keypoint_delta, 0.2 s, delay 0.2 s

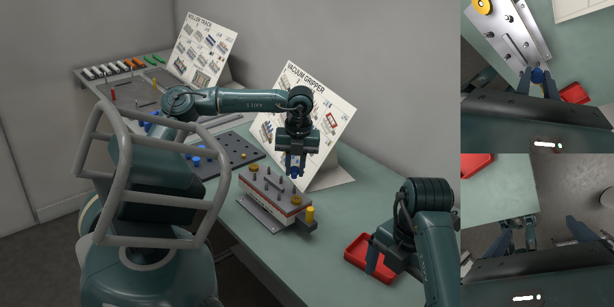R 296 621 512, 0 100 0, 57 0 -82, 110. L 170 667 944, 1 100 0, 99 -1 -16, 23. Base. Camera 821, 0 54 84, 100 1 0

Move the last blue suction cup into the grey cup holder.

R500500500 L448504575489501501509501498 B500500500
